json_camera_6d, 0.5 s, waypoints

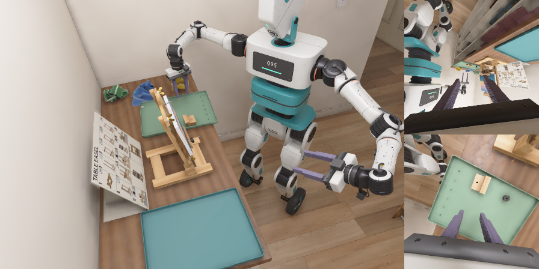R -111 -228 1577, 9 72 69, -87 39 -30, 49. L 363 99 1023, -60 -15 79, -63 70 -34, 70. Base. Camera 1042, -9 -72 -69
{"right": {"position": [-0.111, -0.228, 1.577], "rotation": [0.484, 0.569, -0.664, -0.870, 0.392, -0.299], "gripper": 0.049}, "left": {"position": [0.363, 0.099, 1.023], "rotation": [0.500, 0.698, 0.512, -0.629, 0.699, -0.340], "gripper": 0.070}, "base": [0.000, 0.000, 0.000]}

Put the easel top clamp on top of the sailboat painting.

{"right": {"position": [-0.096, -0.196, 1.566], "rotation": [0.781, 0.377, -0.498, -0.618, 0.583, -0.527], "gripper": 0.062}, "left": {"position": [0.363, 0.099, 1.023], "rotation": [0.500, 0.698, 0.512, -0.629, 0.699, -0.340], "gripper": 0.070}, "base": [0.000, 0.000, 0.000]}
